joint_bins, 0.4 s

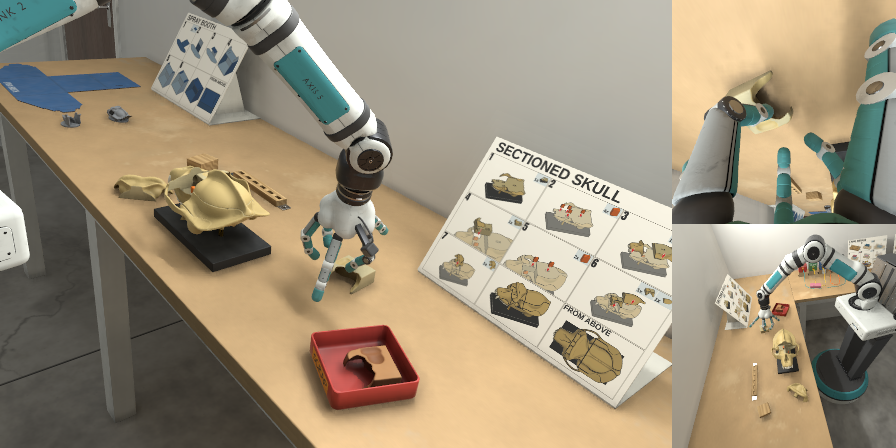R joints 25 51 84 23 46 -141, 649 -194 931, 13 25 -96, -19 96 22, 53, tips 0 -34 146, 113 -37 128, 21 28 146, -21 28 146, -113 -37 129. Torso joints 775. Base. Camera -46 -749 1461, 69 56 -46, 67 -74 11

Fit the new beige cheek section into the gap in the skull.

129 137 126 136 124 119 64 128 130 129 128 128 129 127 126 128 130 127 128 127 128 128 128 128 128 128
